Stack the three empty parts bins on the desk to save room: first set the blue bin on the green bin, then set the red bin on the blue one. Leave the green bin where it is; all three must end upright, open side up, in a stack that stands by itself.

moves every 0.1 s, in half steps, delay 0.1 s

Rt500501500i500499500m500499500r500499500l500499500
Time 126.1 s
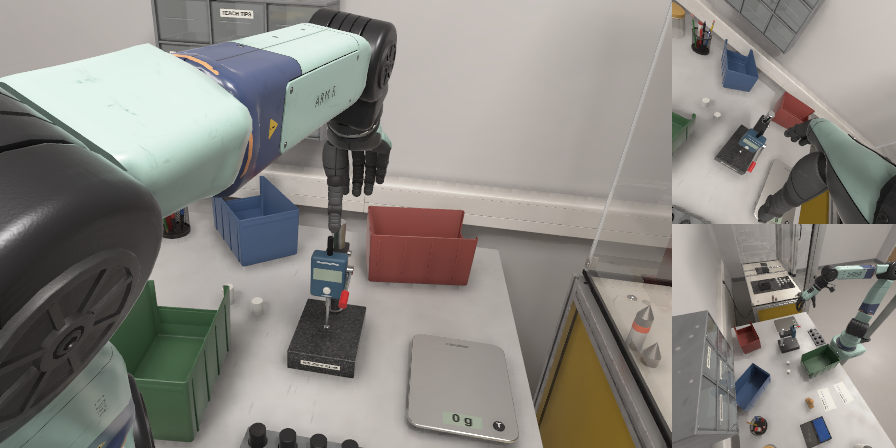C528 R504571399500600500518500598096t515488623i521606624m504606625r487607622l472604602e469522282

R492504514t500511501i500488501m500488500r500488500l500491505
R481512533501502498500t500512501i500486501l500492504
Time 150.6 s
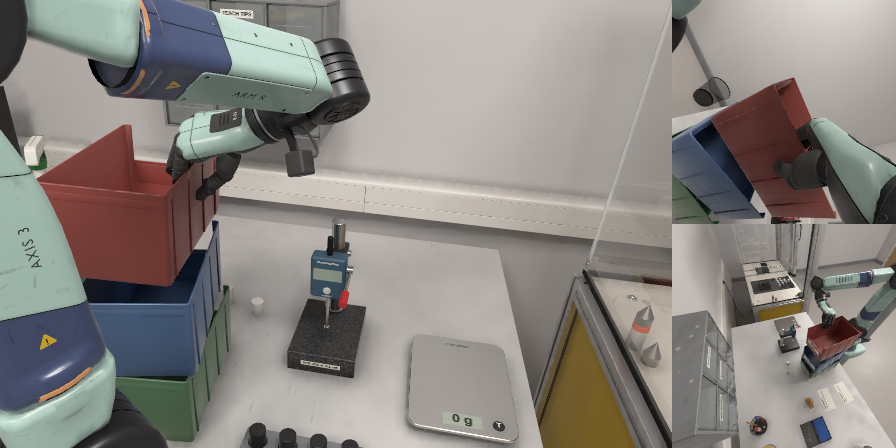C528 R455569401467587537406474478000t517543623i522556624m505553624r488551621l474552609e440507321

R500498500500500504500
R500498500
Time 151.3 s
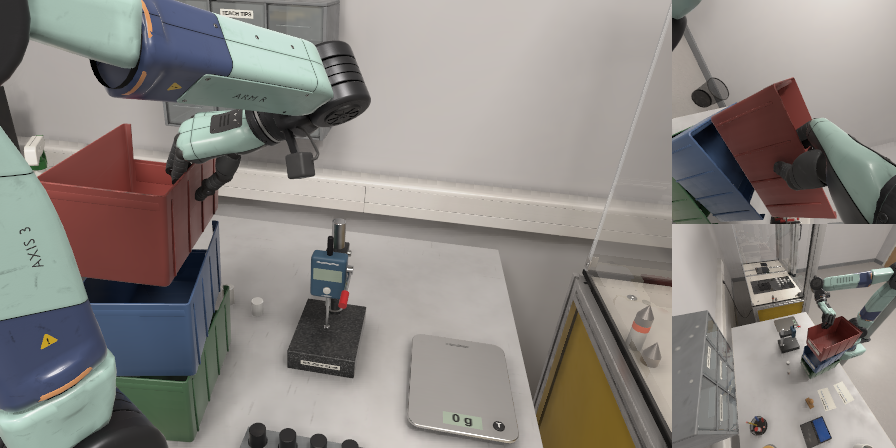C528 R455570401466587537406473478000t517543623i522556624m505553624r488551621l474552609e440507321

R499512502t501538477i497480490r501492495
R500512500499500497500
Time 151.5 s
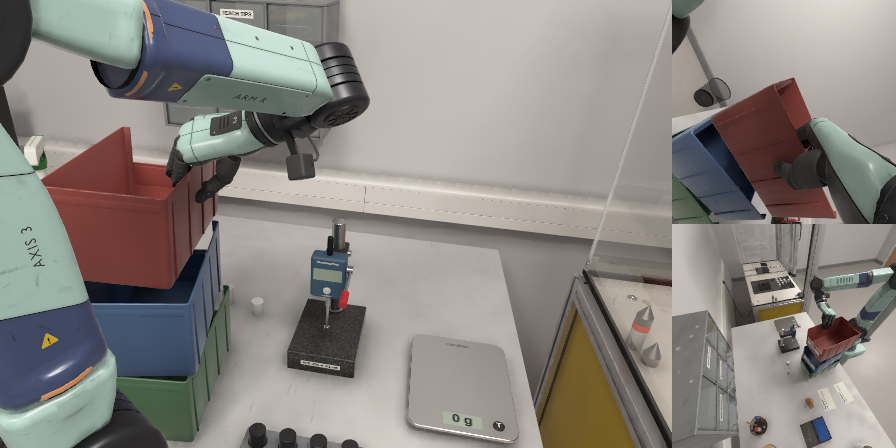C528 R455571401467587537406474477000t517543623i522556624m505553624r488551621l474552609e440507321

R500510500499500497500
R500510500
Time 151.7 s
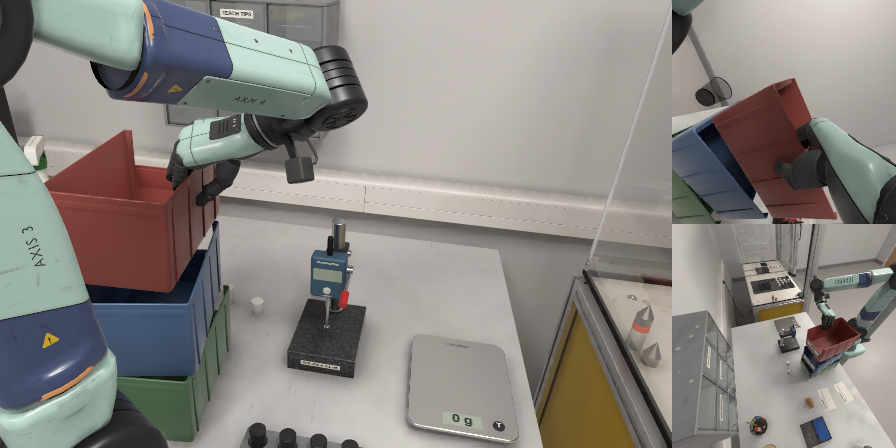C528 R455572401468588536406475477000t517543623i522556624m505553624r488550621l474552609e441507321

R501510503501498498500
R502512501501498498500
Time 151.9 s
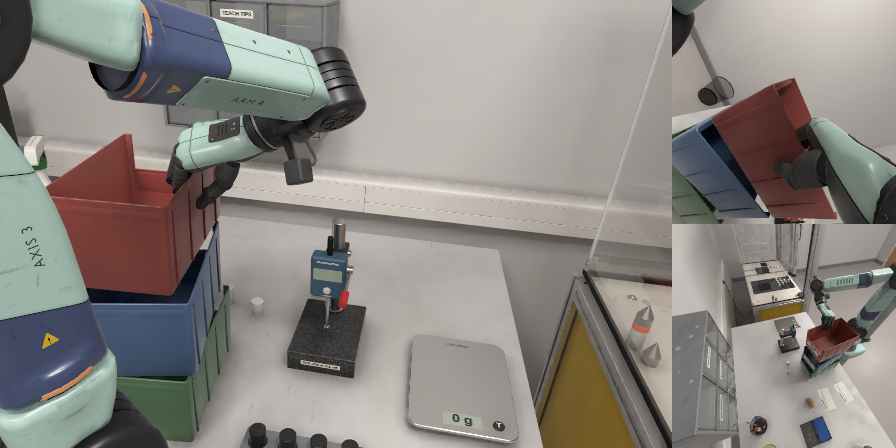C528 R455573401469588536406476477000t517543623i523556624m505553624r488550621l474552609e440507321

R500510500
R500510500500500500500
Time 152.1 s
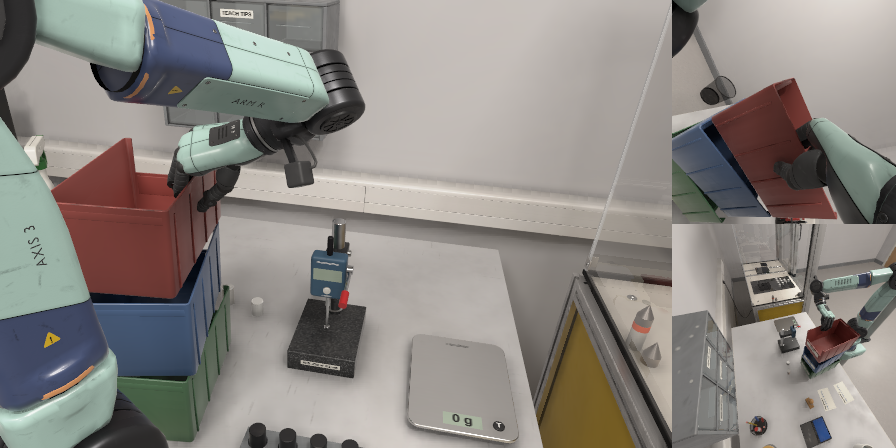C528 R455574402470588536406477476000t517543623i523556624m505553624r488550621l474552609e441507321

R500510500
R500512500
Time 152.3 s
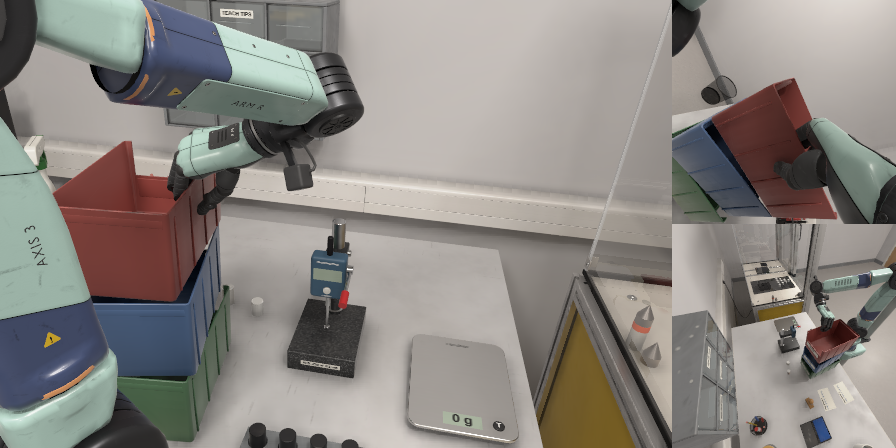C528 R455575402470588536405478476000t517543623i523556624m505553624r488550621l474552609e441507321

R500512500
R500508500t500537477l500498499
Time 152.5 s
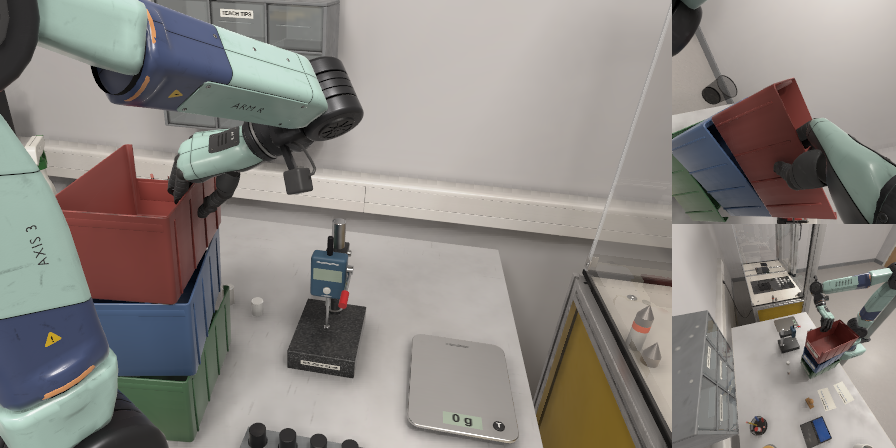C528 R455576402470588536405478476000t517543623i523556624m505553624r488551621l474552609e441507322

R500498500
hold
hold
